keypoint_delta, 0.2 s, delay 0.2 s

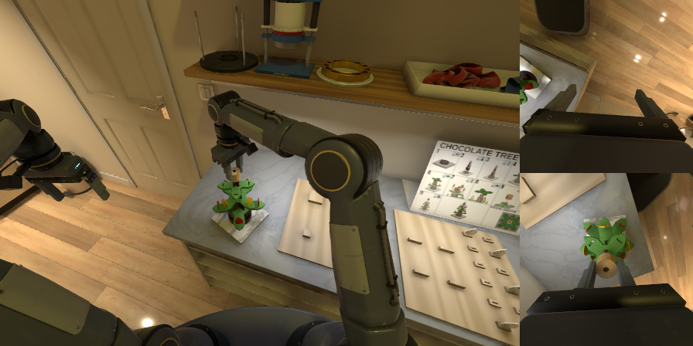R -81 461 458, 0 100 0, -64 0 -77, 37. L -473 423 334, 0 100 0, -100 0 -3, 110. Base. Camera 1586, 0 71 70, 100 0 0

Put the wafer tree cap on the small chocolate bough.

R500505499498500496503500503 L500500500 B500500500
